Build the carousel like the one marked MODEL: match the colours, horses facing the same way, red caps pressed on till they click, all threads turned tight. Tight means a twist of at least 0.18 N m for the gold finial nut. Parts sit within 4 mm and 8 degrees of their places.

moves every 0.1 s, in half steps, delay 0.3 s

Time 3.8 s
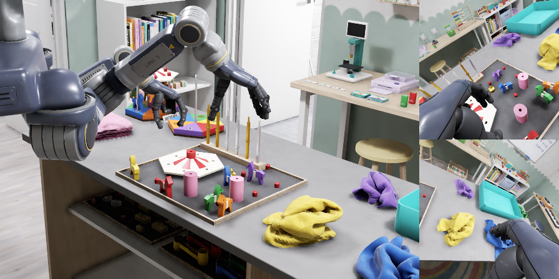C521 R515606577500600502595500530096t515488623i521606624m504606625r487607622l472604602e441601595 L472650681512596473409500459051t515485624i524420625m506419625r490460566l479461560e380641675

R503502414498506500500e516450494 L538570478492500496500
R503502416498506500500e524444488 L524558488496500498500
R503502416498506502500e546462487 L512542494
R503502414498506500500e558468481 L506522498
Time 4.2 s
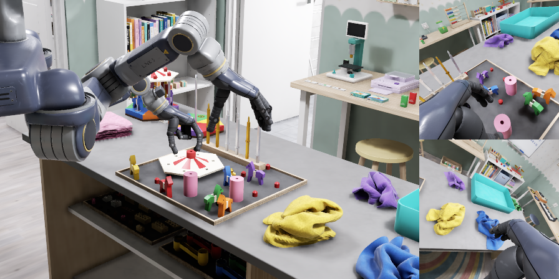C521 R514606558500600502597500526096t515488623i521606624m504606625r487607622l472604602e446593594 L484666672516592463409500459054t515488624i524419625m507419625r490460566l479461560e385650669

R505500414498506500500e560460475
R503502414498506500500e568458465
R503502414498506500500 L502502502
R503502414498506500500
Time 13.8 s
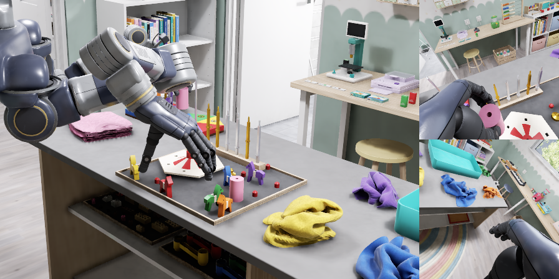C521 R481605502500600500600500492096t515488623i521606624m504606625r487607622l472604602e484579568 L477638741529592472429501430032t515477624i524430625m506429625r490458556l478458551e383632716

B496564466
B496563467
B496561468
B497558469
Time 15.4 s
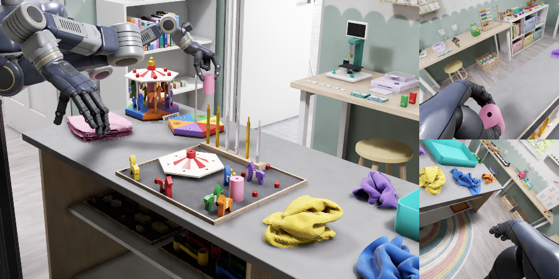C521 R430605557501600500593500463096t515488623i521606624m504606625r487607622l472604602e452579620 L499638786519592464411501455032t515477624i524431625m507429625r490457556l478458551e403632792

hold
hold
hold
hold
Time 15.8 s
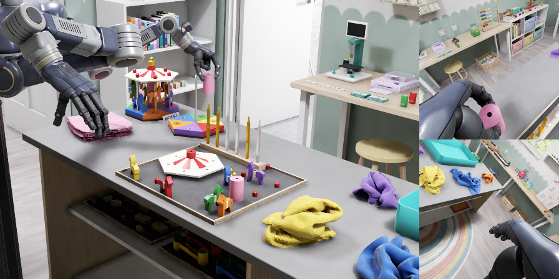C521 R431606556500600500593500463096t515488623i521606624m504606625r487607622l472604602e452579620 L499638785519592465411501454032t515477624i524431625m507429625r490457556l478458551e403632792

hold
R506504498500500500500 L498486512500498500500
L494468530500494500500
L487456548502492500500
L481454564502490500500
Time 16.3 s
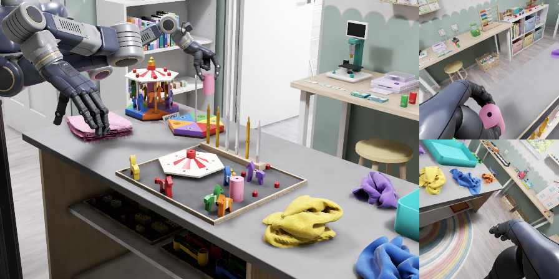C521 R431605556500600500593500463096t515488623i521606624m504606625r487607622l472604602e452579620 L499638786519592465411501454032t515477624i524431625m507429625r490457556l478458551e403632792

L477468580500486500500
L473486590500484502500t502484496e448484519
L473498590500484502500e446490515
L477506582502486500500e450498511
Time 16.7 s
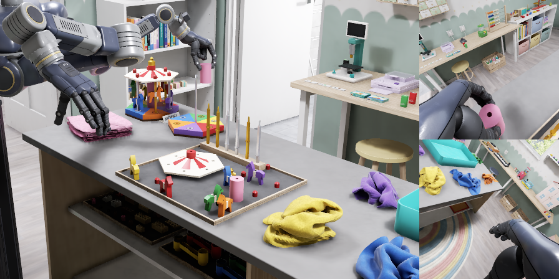C521 R431605557501600500593499463096t515488623i521606624m504606625r487607622l472604602e452579621 L495629796521592467414502449032t515477624i524431625m507429625r490457556l478458551e401627795

L483508566502490500500
L487506546500492500500
L496502524
hold
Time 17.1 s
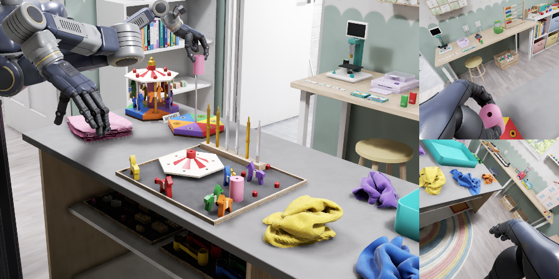C521 R431605557501600500593499463096t515488623i521606624m504606625r487607622l472604602e452579621 L489628815524592470420501439032t515477624i524431625m507429625r490457556l478458551e397624798

hold
hold
L506510494
L506518492
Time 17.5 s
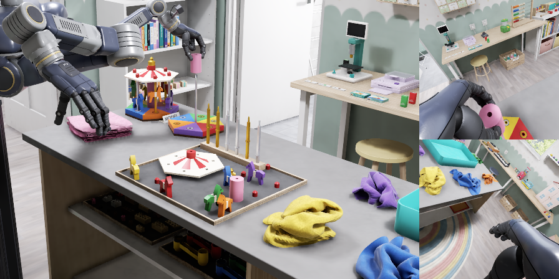C521 R431605557501600500593499463096t515488623i521606624m504606625r487607622l472604602e452579621 L486628822526592471423501437032t515477624i524431625m507429625r490457556l478458551e395624798

L504520496
L504522500
L504534500
L504548500
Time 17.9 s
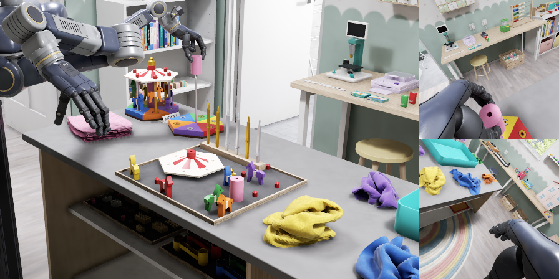C521 R431605557501600500593499463096t515488623i521606624m504606625r487607622l472604602e452579621 L487630821525592471423501437032t515477624i524431625m507429625r490457556l478458551e395625798

L504566500e458540486
L504580500e454544481
L504586500e456548478
L504588500e460550474
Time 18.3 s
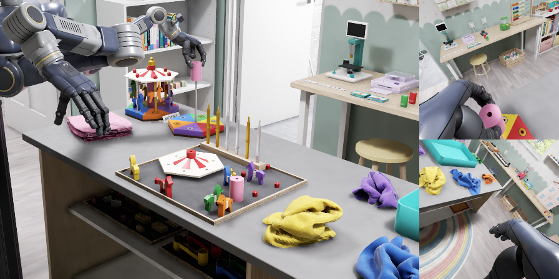C521 R431605557501600500593499463096t515488623i521606624m504606625r487607622l472604602e452579621 L487637821526592471423501437032t515477624i524431625m507429625r490457556l478458551e394630796

L502588500e462548472
L502588500e464544472
L504586500e466540474
L504580500e468536474
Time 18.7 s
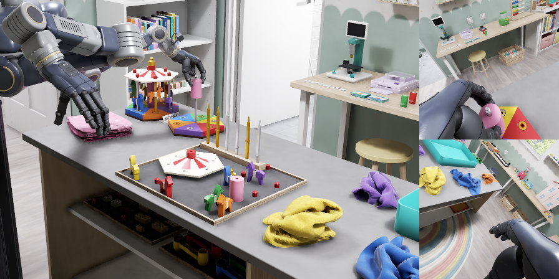C521 R431605557501600500593499463096t515488623i521606624m504606625r487607622l472604602e452579621 L487656821526592471423501437032t516477624i524431625m507429625r490457556l478458551e391638791

L504564500e470530478
L504546500
L504524500
L504508500
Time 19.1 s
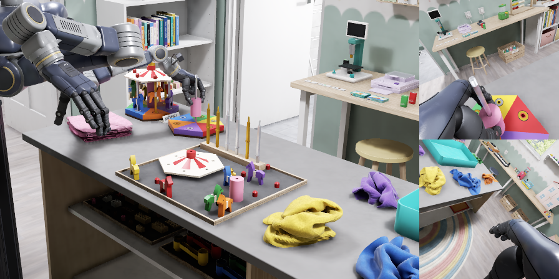C521 R431605557501600500593499463096t515488623i521606624m504606625r487607622l472604602e452579621 L487674821525592471423501437032t516477624i524430625m507429625r490457556l478458551e390646786

hold
R504504498
Lt501488497i499506499m500506498
Lt500496500i499502500m500502500
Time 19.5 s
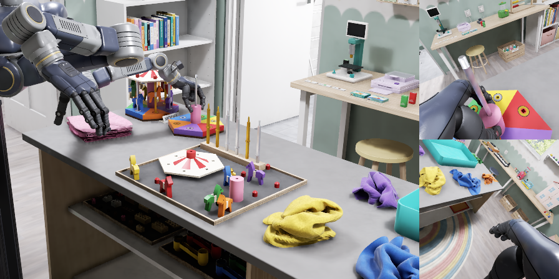C521 R431605556501600500593499463096t515488623i521606624m504606625r487607622l472604602e452579621 L487679821526592471423502437032t516477624i524431625m507429625r490457556l478458551e390648784

L502506500t500501500i500499500m500499500
Lt500502500i500498500m500498500
Lt500503500i500497500m500497500
Li500497500m500497500
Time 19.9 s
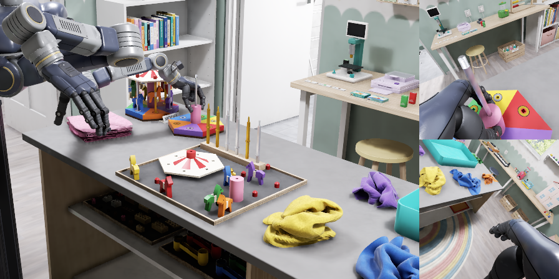C521 R431605557501600500593499463096t515488623i521606624m504606625r487607622l472604602e452579621 L487679821526592471423502437034t516478624i524430625m507429625r490457556l478458551e390648784

Lm500498500
Lt499501500i500498500r500502502l500501502
Lt499501500r500501504l500501503
L506490500t499506500i500493500m500494500r500503505l500501503
L506468498t499506500r500501506l501501506
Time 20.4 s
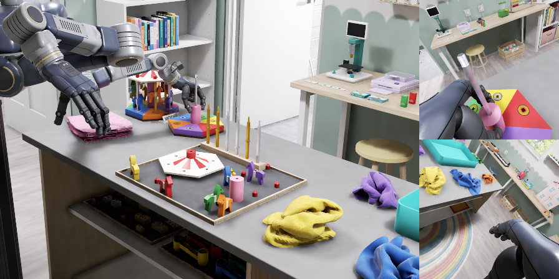C521 R431605557501600500593499463096t515488623i521606624m504606625r487607622l472604602e452579621 L487680821525592471423501437041t516481624i524426625m507425625r490457556l478458551e389648784

L504442494
L504422492r500499503
L506408486t500501500r500500502e478472524
L508402478r500500502l500501501e480466528
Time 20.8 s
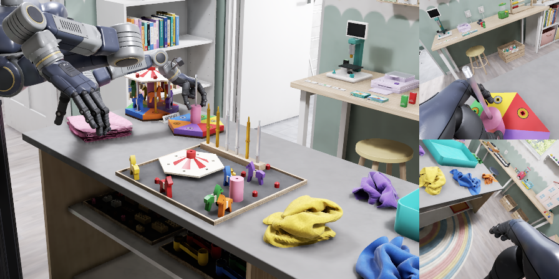C521 R431605557501600500593499463096t515488623i521606624m504606625r487607622l472604602e452579621 L487674820526592471423501437051t515486624i524420625m507420625r490460563l479460557e390647785

L510404470e486468524
L514410458e490470522
L519434438e490482512
L523474414e488506498
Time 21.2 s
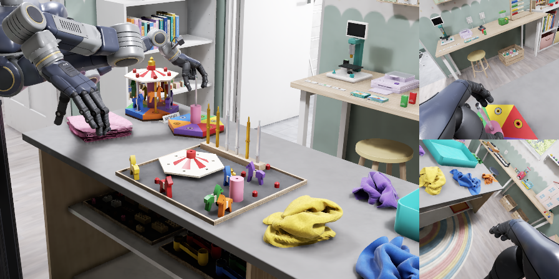C521 R431605557501600500593499463096t515488623i521606624m504606625r487607622l472604602e452579621 L487653817526592471423502436053t515487624i524419625m507419625r490460565l479461559e391640790

L525502400e488522488
L527516396498500500500e492526486
L527518398e496524484
L527518398e502522484
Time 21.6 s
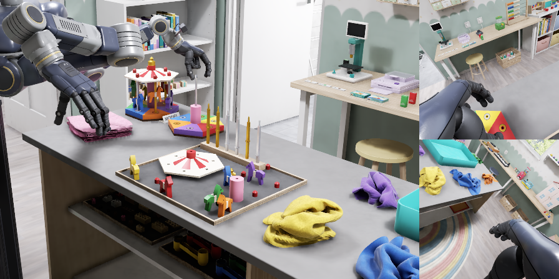C521 R431605557501600500593499463096t515488623i521606624m504606625r487607622l472604602e452579621 L491642801526592471423502437053t515487624i524419625m507419625r490460566l479461560e394635793

L525518396498500500500e506520484
L525518396e512518484
L527516398e518514484
L527516398e522512482
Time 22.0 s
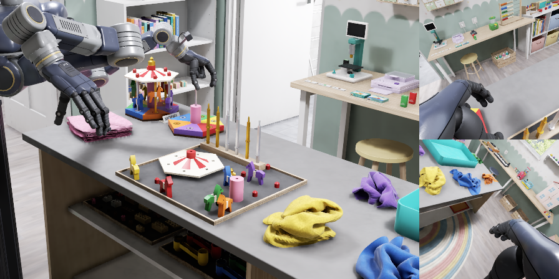C521 R431605557501600500593499463096t515488623i521606624m504606625r487607622l472604602e452579621 L496645778526592471423501436053t515488624i524419625m507419625r490460566l479461560e400639789

L527520398498500500500e524510478
L527520396e528510476
L525520396e532508474
L525522398e534506472
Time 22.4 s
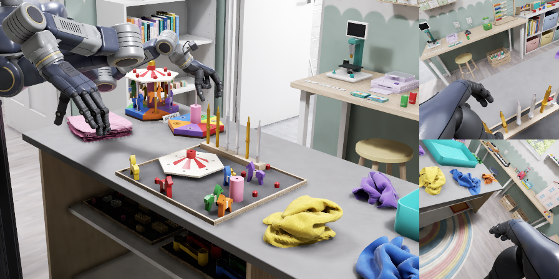C521 R431605557501600500593499463096t515488623i521606624m504606625r487607622l472604602e452579621 L501648754526592470423501436053t515488624i524419625m507419625r490460566l479461560e409641784

L527524398e536504468
L527524398498500500500e538502462
L527522398e538500460
L527524398e538498456
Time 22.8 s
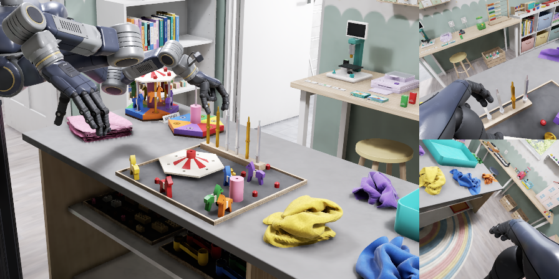C521 R431605556501600500593499463096t515488623i521606624m504606625r487607622l472604602e452579621 L506652731526592470423501436053t515488624i524419625m507419625r490460566l479461560e420642776

L527524398e539496450
L525524396e537496446
L525522396e535494442
L527522398498500498500e533490440
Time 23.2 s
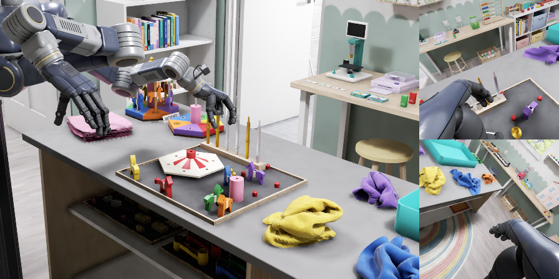C521 R431605556501600500593499463096t515488623i521606624m504606625r487607622l472604602e452579621 L511657709526591469423500436053t515488624i524419625m507419625r490460566l479461560e432641764

L527524398e529488436
L527524396e527486430
L525530404e519488432
L523542416e509496442
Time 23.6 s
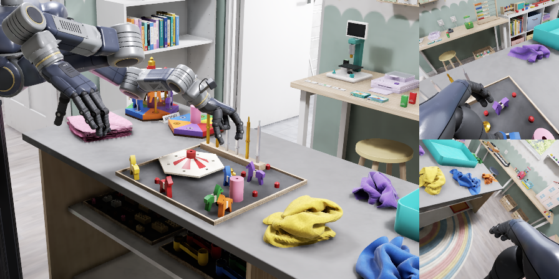C521 R431605556501600500593499463096t515488623i521606624m504606625r487607622l472604602e452579621 L516661686527591468423500436053t515488624i524419625m507419625r490460566l479461560e442638749

L519550438e500504460
L512552468e492514486
L508542488e488516506
Le492512514
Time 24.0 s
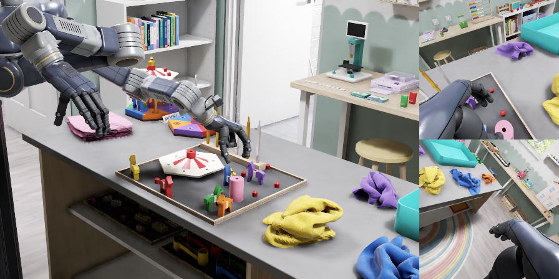C521 R431606556501600500593499463096t515488623i521606624m504606625r487607622l472604602e452579621 L521669666527591468423500436053t515488624i524419625m507419625r490460566l479461560e447635731

L504508500
hold
hold
L506518498498502500500
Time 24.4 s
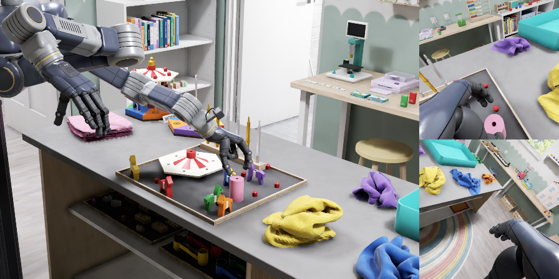C521 R431606556501600500593499463096t515488623i521606624m504606625r487607622l472604602e452579621 L521675663527591468423501436053t515488624i524419625m507419625r490460566l479461560e447636727

L504532498
L504540498
L504542498t500496500i500504500m499504500
L506536498t500495500i500505500
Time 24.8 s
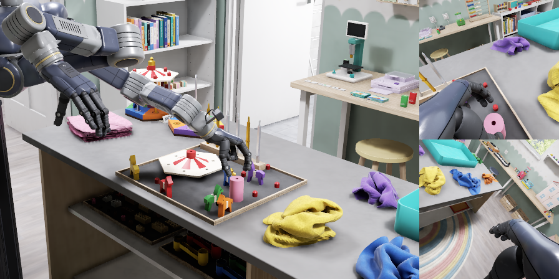C521 R431606556501600500593499463096t515488623i521606624m504606625r487607622l472604602e452579621 L521677663527591467423500437053t515488624i524419625m507419625r490460566l479461560e446637727

L506528498t500495500i500505500m500505500
L504518498t500496500i500505500m500504500
Lt500496500i500505500m500504500
Lt500496500i500505500m500504500
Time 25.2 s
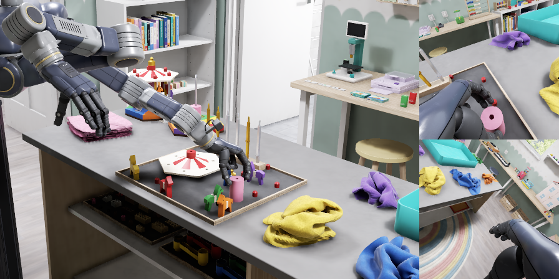C521 R431606556501600500593499463096t515488623i521606624m504606625r487607622l472604602e452579621 L521684663527591467423500437047t515484624i524423625m506422625r490460566l479461560e445639726

L506506500500500502500t500496500i500505500m500504500
Lt500496500i500505500m500504500
Lt500499500i499500500m500499500
L506502498t500493499i499502500m500502500r500500499l500500499
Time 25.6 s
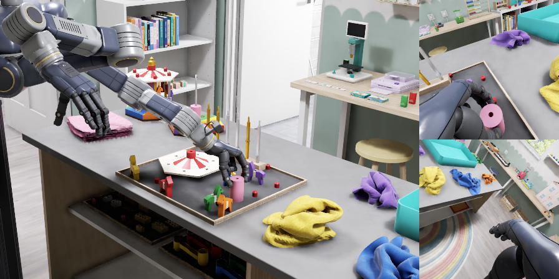C521 R431606556501600500593499463096t515488623i521606624m504606625r487607622l472604602e452579621 L521685663527591467423500437038t515480624i524428625m506427625r490460566l479461560e444640726

L506482498t501486497i499505498m500505498r500500497l501500498
L506460500t501482496i499509498m500508498l501500497e506490526
L504436506r500500497e510484532
L502422518t501483496i499510498m500509498r500500497l501500497e510484538
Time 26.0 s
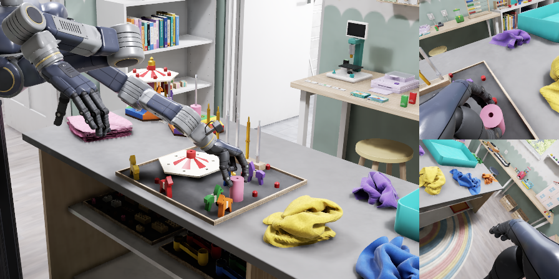C521 R431606556501600500593499463096t515488623i521606624m504606625r487607622l472604602e452579621 L521684663526591467423500437036t515479625i523429626m506428625r490460565l479461559e444640726

L495432546e501494560
L489448574t502483496r500500497l500500498e489506580
L485462590r500500497l500500498e477516588
L485470596e469518588
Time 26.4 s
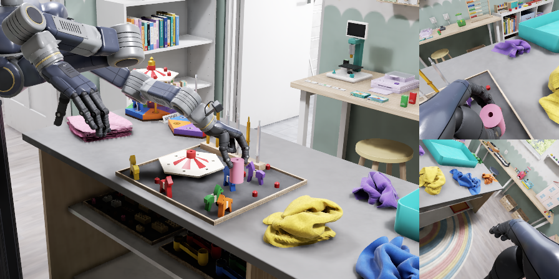C521 R431606556501600500593499463096t515488623i521606624m504606625r487607622l472604602e452579621 L520669666527591467423500437034t515478624i523430625m507428625r491460562l480461556e447636730

L485474596r499499497l500499498e465516586
L485474596e461512580
L485474596502500502500e457510576
L485474596m499508497r500499499l500499499e455508572
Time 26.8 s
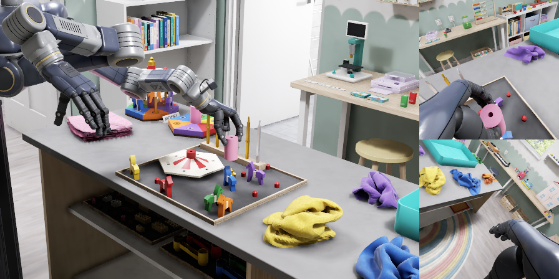C521 R431605556501600500593499463096t515488623i521606624m504606625r487607622l472604602e452579621 L516659687527591467423500437034t515478624i523430625m507429625r491460559l479461553e444637746

L483474594e451508569
L485472596e449504565
L485472596r500498499l500499499e447502563
L485472596e443502559
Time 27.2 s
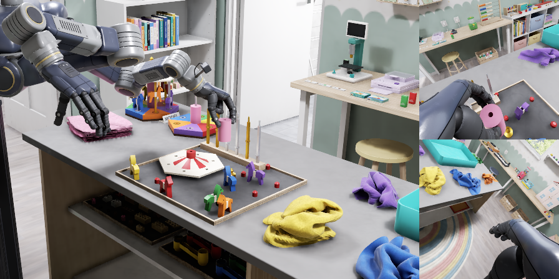C521 R431606556501600500593499463096t515488623i521606624m504606625r487607622l472604602e452579621 L511653708526591468423500436034t515478624i523430625m506429625r490459557l479460552e436639761

L485472596e443500553
L485472596502500502500e443496551
L485472596e443496547
L485472596e441494545
